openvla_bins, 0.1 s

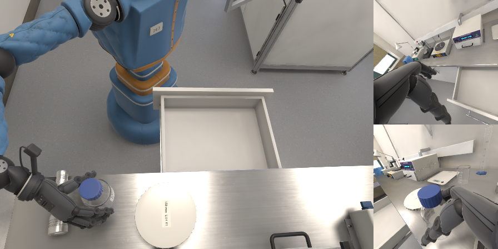R -227 178 591, 57 2 82, 48 81 -35, 93, tips 17 -8 123, 29 101 125, 6 102 125, -18 102 121. L 217 -330 531, -11 44 89, -75 -63 22, 96, tips 17 13 122, 29 -106 123, 6 -107 125, -18 -107 121. Camera 1604, 11 -45 -89

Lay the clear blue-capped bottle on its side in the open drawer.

128 128 128 128 128 128 242 128 130 128 127 125 128 128 126 128 128 126 128 128 128 128 128 128 128 255 128 128 128 128 128 128 128 128 128 128 128 128
